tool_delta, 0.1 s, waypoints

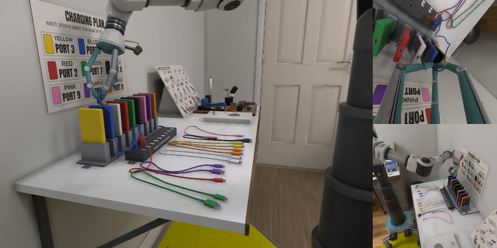R -259 94 716, -19 90 -39, -22 -42 -88, 0, tips 0 -11 197, 3 2 199, -3 2 199. Base. Camera 286, 0 25 97, 100 2 0

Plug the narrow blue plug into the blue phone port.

R500500499501501500572t500535483i453472466m547473466 B500500500
